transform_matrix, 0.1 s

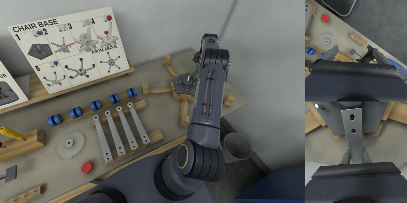R 533 -618 859, 2 -8 -100, 95 32 -1, 33. L 228 423 1084, 0 0 -100, -48 88 0, 110. Base. Camera 37 -32 1507, 51 -24 -82, -43 -90 0
right matrix: -0.318 0.948 0.017 0.533 0.944 0.319 -0.084 -0.618 -0.085 -0.010 -0.996 0.859; gripper: 0.033
left matrix: -0.876 -0.482 0.004 0.228 -0.482 0.876 0.001 0.423 -0.004 -0.001 -1.000 1.084; gripper: 0.110
base: 0.000 0.000 0.000

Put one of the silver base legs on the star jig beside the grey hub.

right matrix: -0.313 0.949 0.021 0.534 0.946 0.314 -0.086 -0.617 -0.089 -0.007 -0.996 0.850; gripper: 0.001
left matrix: -0.876 -0.482 0.004 0.228 -0.482 0.876 0.000 0.423 -0.004 -0.002 -1.000 1.084
